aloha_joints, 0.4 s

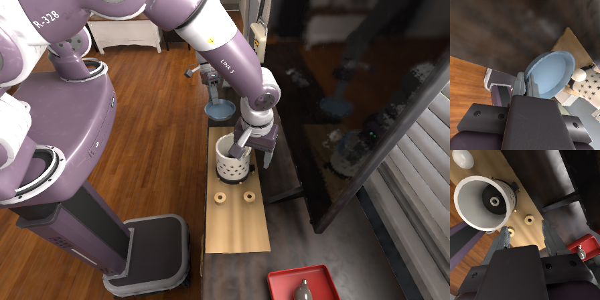R joints -7 40 18 84 7 35 -58, 522 -115 1089, 6 8 -100, 86 -51 1, 63. L joints 27 46 29 82 44 36 -50, 457 287 998, 11 -40 -91, 25 -87 41, 7. Torso joints 902. Base. Camera 396 -478 1540, 9 66 -74, 99 -14 -1
[0.468, 0.811, 0.512, 1.427, 0.771, 0.623, -0.872, 0.08, -0.123, 0.690, 0.318, 1.459, 0.125, 0.609, -1.017, 0.67, 0.902, 0.000, 0.000, 0.000]

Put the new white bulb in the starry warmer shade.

[0.470, 0.811, 0.512, 1.425, 0.773, 0.628, -0.876, 0.05, -0.375, 0.759, 0.281, 1.374, 0.044, 0.688, -0.715, 0.71, 0.902, 0.000, 0.000, 0.000]
